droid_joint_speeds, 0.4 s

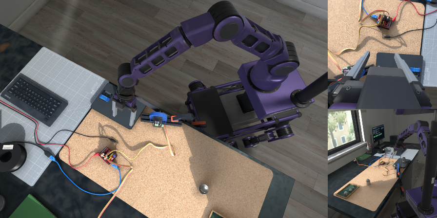R joints 14 47 16 75 8 44 -54, 689 20 132, 28 28 -92, 70 -72 0, 74. Torso joints 55. Camera 603 351 1020, -10 -34 -93, -96 27 0

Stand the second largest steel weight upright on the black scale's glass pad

[-0.38, -0.32, -0.08, 0.55, -0.05, -0.30, 0.43, 0.07, 0.000]
